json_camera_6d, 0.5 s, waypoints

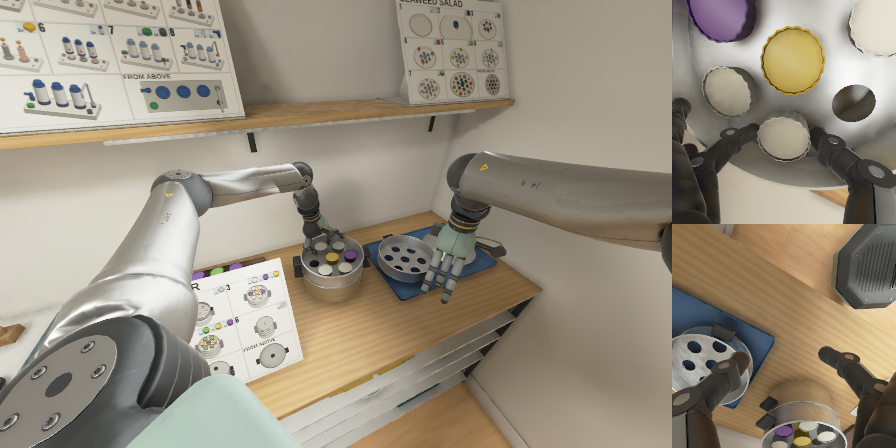R 284 123 591, 0 81 59, -56 49 -67, 65, tips 0 -42 145, 23 102 129, 0 40 147, -23 102 129. L -55 85 840, 16 71 68, -74 54 -40, 43, tips 0 31 145, 23 -87 140, 0 -29 146, -23 -90 140. Base. Head 36 35. Camera 684, 0 -81 -58
{"right": {"position": [0.284, 0.123, 0.591], "rotation": [0.825, 0.329, -0.459, -0.565, 0.486, -0.667], "gripper": 0.065, "thumb": [0.000, -0.042, 0.145], "index": [0.023, 0.102, 0.129], "middle": [0.000, 0.040, 0.147], "ring": [-0.023, 0.102, 0.129]}, "left": {"position": [-0.055, 0.085, 0.840], "rotation": [0.652, 0.445, -0.614, -0.742, 0.542, -0.395], "gripper": 0.043, "thumb": [0.000, 0.031, 0.145], "index": [0.023, -0.087, 0.140], "middle": [0.000, -0.029, 0.146], "ring": [-0.023, -0.090, 0.140]}, "base": [0.000, 0.000, 0.000], "head": [0.621, 0.618]}

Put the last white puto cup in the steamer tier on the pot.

{"right": {"position": [0.284, 0.123, 0.591], "rotation": [0.825, 0.329, -0.459, -0.565, 0.486, -0.667], "gripper": 0.065, "thumb": [0.000, -0.042, 0.145], "index": [0.023, 0.102, 0.130], "middle": [0.000, 0.041, 0.147], "ring": [-0.023, 0.102, 0.130]}, "left": {"position": [-0.055, 0.084, 0.840], "rotation": [0.652, 0.445, -0.614, -0.742, 0.541, -0.395], "gripper": 0.048, "thumb": [0.000, 0.035, 0.145], "index": [0.023, -0.087, 0.140], "middle": [0.000, -0.032, 0.146], "ring": [-0.023, -0.090, 0.140]}, "base": [0.000, 0.000, 0.000], "head": [0.619, 0.619]}
